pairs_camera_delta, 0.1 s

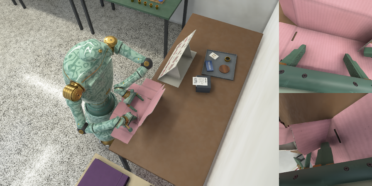R -35 192 1868, 57 -7 82, -46 80 39, 0. L -4 97 1933, 74 61 27, -48 77 -42, 100. Base. Camera 1715, -7 -52 -85

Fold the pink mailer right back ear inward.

R: position x=+17 y=-6 z=+0 rotation rx=-0.2 ry=+2.1 rz=+5.2 | L: position x=+1 y=+5 z=+14 rotation rx=+1.2 ry=-2.2 rz=+0.8 | base forward=+0 left=+0 turn_left=+0.0
